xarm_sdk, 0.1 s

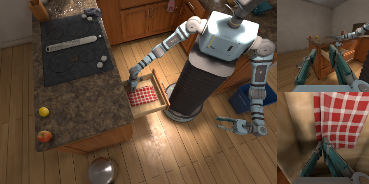R 402 -483 767, 19 1 -98, 70 70 15, 2. L 478 185 1041, 24 -97 0, -97 -24 0, 39. Camera 923 -159 1970, -39 -20 -90, -45 89 0
right.set_servo_cartesian([401.6, -483.1, 767.0, 171.5, 7.3, 134.0])
right.set_gripper_position(12)
left.set_servo_cartesian([477.6, 184.9, 1041.1, -89.6, -89.9, -166.5])
left.set_gripper_position(280)

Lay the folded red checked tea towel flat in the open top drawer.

right.set_servo_cartesian([404.4, -486.3, 768.8, 171.6, 7.5, 134.0])
right.set_gripper_position(0)
left.set_servo_cartesian([477.6, 184.9, 1041.0, -93.4, -89.9, -162.7])
